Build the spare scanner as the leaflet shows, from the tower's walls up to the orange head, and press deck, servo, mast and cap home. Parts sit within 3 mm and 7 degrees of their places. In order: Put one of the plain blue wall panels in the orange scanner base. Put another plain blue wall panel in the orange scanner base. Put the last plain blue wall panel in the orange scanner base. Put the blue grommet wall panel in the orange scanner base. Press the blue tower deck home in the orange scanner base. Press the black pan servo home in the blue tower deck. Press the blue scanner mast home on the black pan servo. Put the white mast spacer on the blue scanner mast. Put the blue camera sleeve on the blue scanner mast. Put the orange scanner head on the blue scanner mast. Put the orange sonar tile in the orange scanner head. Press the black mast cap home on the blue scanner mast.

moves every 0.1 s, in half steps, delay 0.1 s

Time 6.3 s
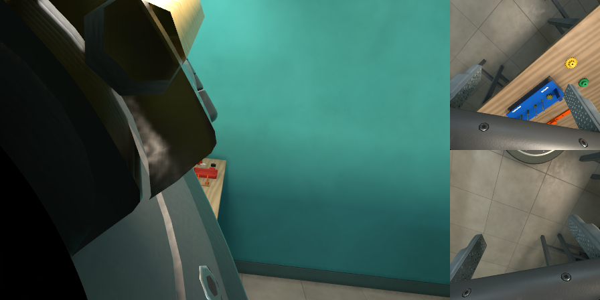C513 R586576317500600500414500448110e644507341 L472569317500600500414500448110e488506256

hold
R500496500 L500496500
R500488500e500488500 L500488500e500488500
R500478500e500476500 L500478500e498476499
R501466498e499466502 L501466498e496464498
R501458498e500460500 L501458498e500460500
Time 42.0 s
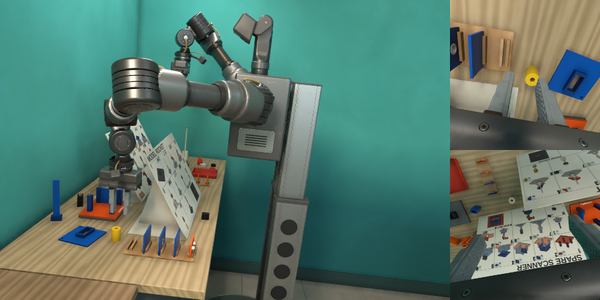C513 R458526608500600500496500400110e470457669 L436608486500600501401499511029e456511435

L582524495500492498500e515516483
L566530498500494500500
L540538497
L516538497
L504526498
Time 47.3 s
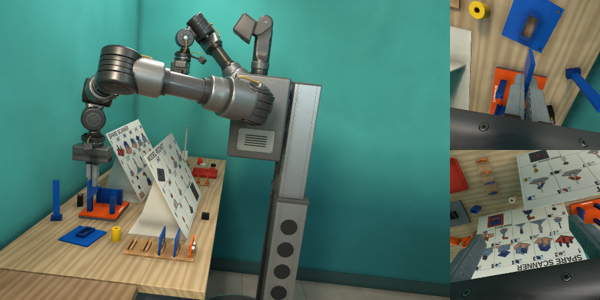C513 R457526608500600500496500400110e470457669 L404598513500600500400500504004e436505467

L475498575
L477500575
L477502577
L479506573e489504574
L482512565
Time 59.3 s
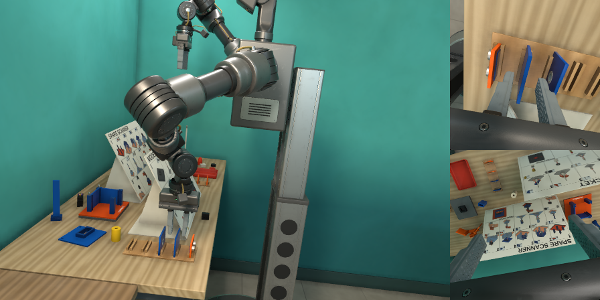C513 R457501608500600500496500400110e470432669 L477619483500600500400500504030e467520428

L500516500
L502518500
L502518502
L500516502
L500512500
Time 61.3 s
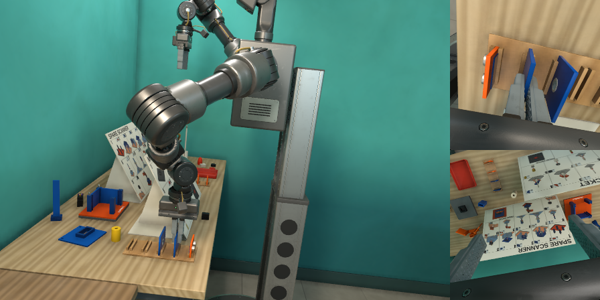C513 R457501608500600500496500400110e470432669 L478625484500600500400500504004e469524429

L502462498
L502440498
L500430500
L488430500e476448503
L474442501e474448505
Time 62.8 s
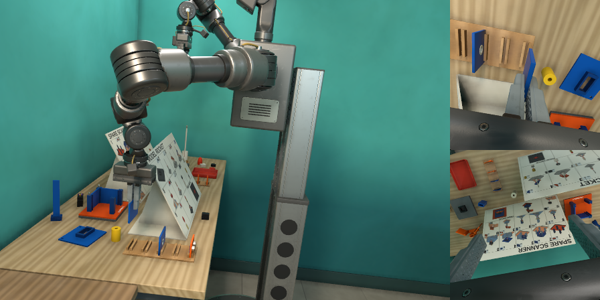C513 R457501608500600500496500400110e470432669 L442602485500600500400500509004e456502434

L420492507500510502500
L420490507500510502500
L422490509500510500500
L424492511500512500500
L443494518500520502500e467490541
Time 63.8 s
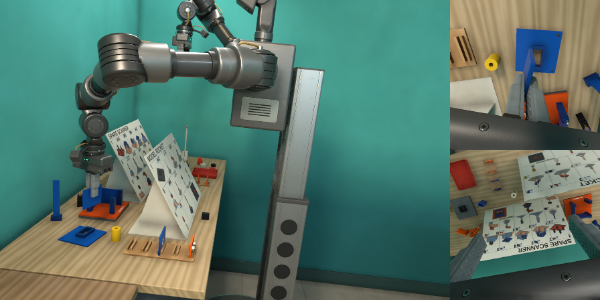C513 R457501608500600500496500400110e470432669 L411599495500600500410500544004e442499452

L487500542500538500500
L487498542500538500500
L487500540500536500500
L489500540500536500500
L489500542500538500500
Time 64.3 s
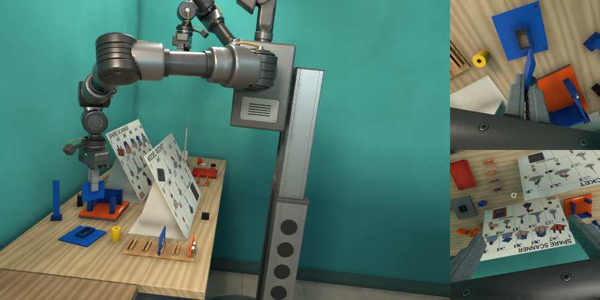C513 R457501608500600500496500400110e470432669 L407599506500600500430500571004e437498463

L488498544500538502500
L488498544500538502500e482492545
L491498542500536500500e486488545
L495500542500538500500
L497500542500538500500
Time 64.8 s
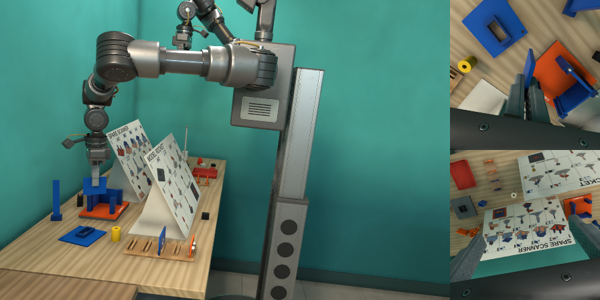C513 R457501608500600500496500400110e470432669 L405599517500600500458500591004e433497474

L499500542500538500500
L500502544500536500500
L500504544500536500500
L501508542500536500500
L501514530500524500500
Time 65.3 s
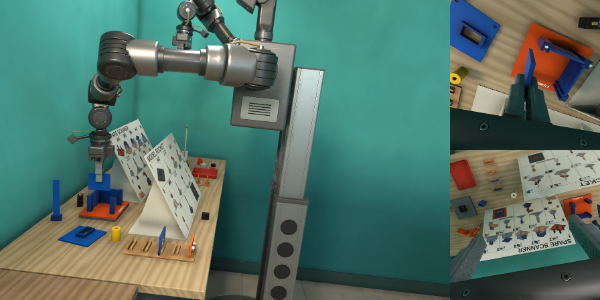C513 R457501608500600500496500400110e470432669 L404600528500600500491500600004e430496485

L500518514500512500500
L500514504
hold
hold
hold
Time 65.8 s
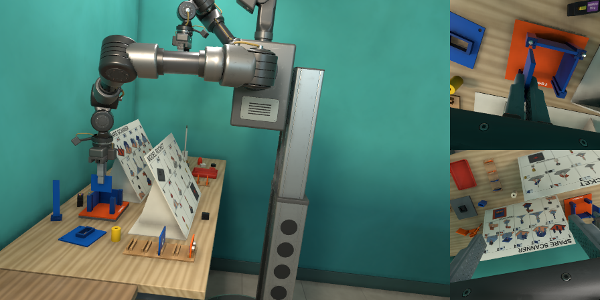C513 R457501608500600500496500400110e470432669 L404603532501600500503500600004e430498489

hold
L500502500
L500504498
L500506498
L500508500
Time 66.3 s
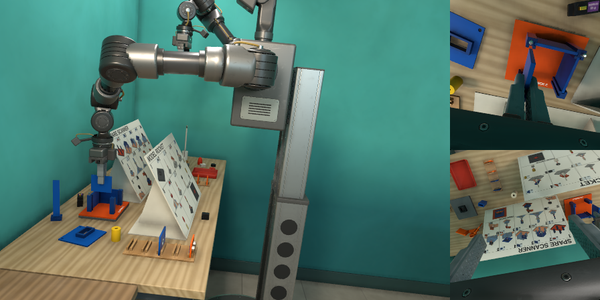C513 R457501608500600500496500400110e470432669 L404603532501600500503500600004e430498489

L500510502
L502510502
L502508500
L500504500
hold
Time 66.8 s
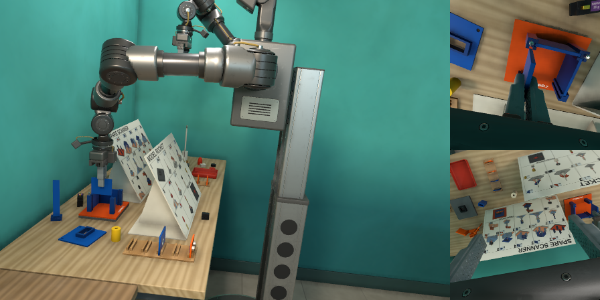C513 R457501608500600500496500400110e470432669 L405606533501600500503500600004e430500490

L500500500
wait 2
L500500500
L500502500
L500506502
L500508502
L500510500
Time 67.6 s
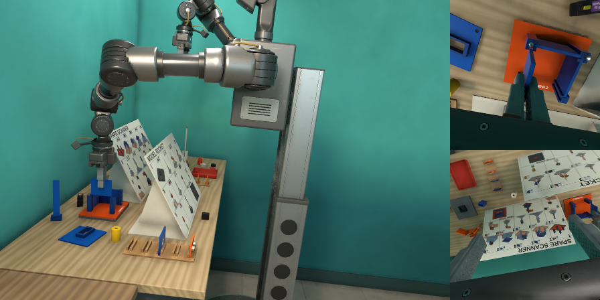C513 R457501608500600500496500400110e470432669 L404607533501600500503500600004e430501490

L500510500
L500512500
L500512500
L500510500
L502510500
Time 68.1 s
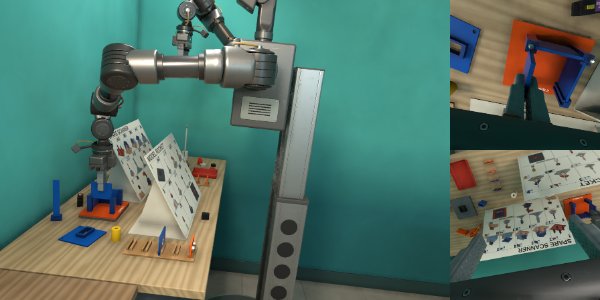C513 R457501608500600500496500400110e470432669 L404610533501600500503500600004e430503491

L502512500
L500512500
L500510500
L500510500
L500510500
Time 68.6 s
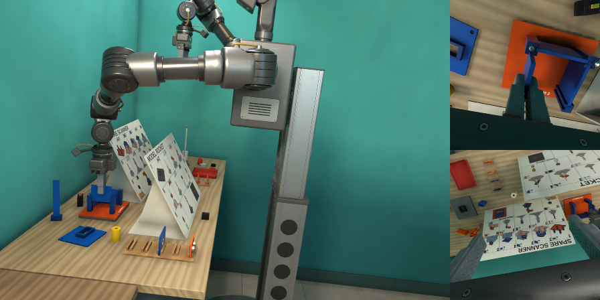C513 R457501608500600500496500400110e470432669 L404612533501600500503500600004e430505492

L500512500
L500512498
L500510498
L500510500
L500512500
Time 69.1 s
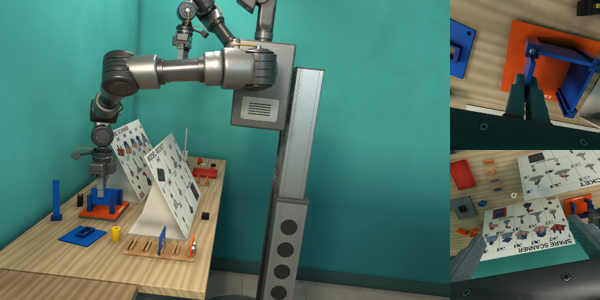C513 R457501608500600500496500400110e470432669 L404615533501600500503500600004e430507492

L500512500
L500510500
L500510500
L498510500
L498510500
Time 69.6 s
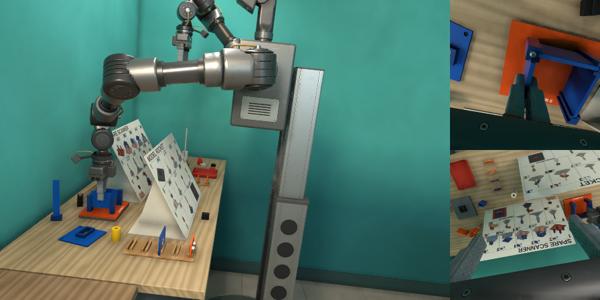C513 R457501608500600500496500400110e470432669 L404618533501600500503500600004e430510493

L498512502
L498512502
L498512500
L498510500
L498508500
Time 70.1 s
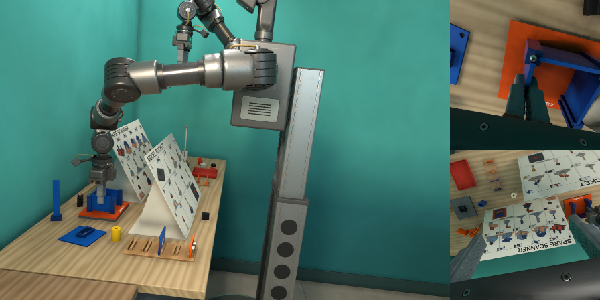C513 R458501608500600500496500400110e470432669 L404621533501600500503500600004e431512494

hold
L498502500
hold
hold
L498500500500500500518
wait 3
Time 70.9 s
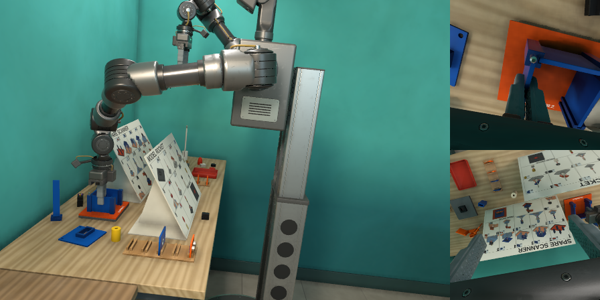C513 R458501608500600500496500400110e470432669 L404622533500600500504500600006e431513494

hold
hold
hold
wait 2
L502482500500500500503
L502460498500500500507
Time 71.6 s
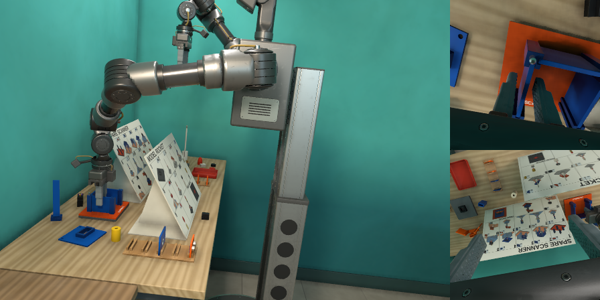C513 R457501608500600500496500400110e470432669 L404622533501600500503500600022e431513494

L502434496e493442482
L502426492500498500500e495436478
L501440482500486500500e499454470
L501468470500472500500
L501486462500464498500
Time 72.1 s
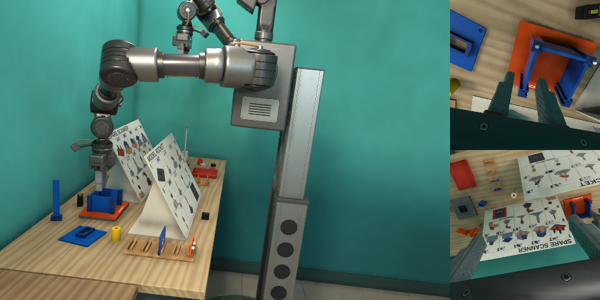C513 R458501608500600500496500400110e470432669 L405607530500600500497500600029e430501489

L501492458500464498500
L502494456500462500500
L502494456500462500500
L503494458500462500500
L503496458500462500500
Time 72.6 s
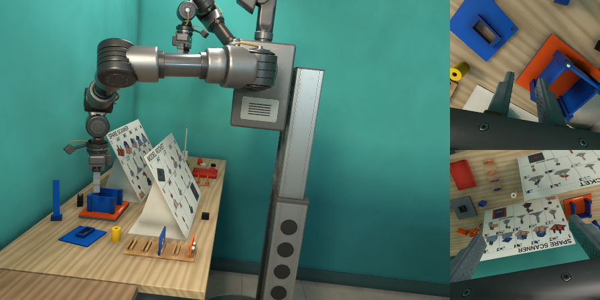C513 R457501608500600500496500400110e470432669 L405605519500600500463500593029e432501478

L504498456500462500500
L506498456500462500500
L511498458500462500500
L513500460500462500500
L513500460500462500500
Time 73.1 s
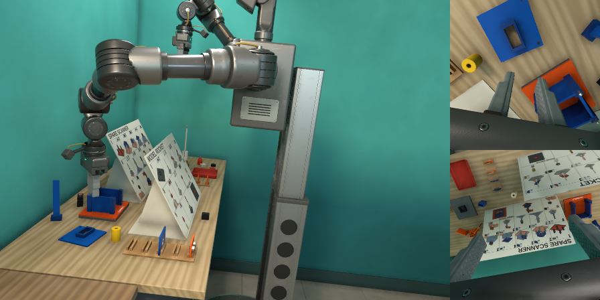C513 R457501608500600500496500400110e470432669 L406604508500600500434500575029e435502467

L513500458500464500500
L513498458500464500500
L515498459500462500500e517498465
L515500461500462500500
L515500461500462500500
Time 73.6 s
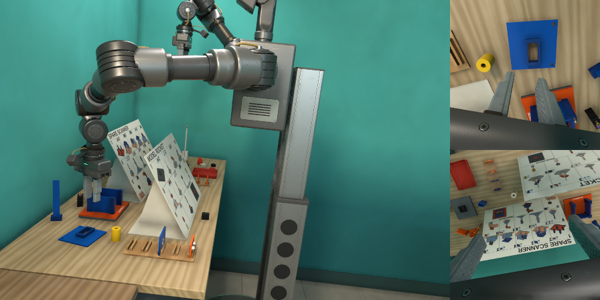C513 R457501608500600500496500400110e470432669 L410604497500600500412500548029e440502456

L515500459500462498500
L519500461500464498500
L537502469500470500500
L559504480500478500500
L578508487500488500500
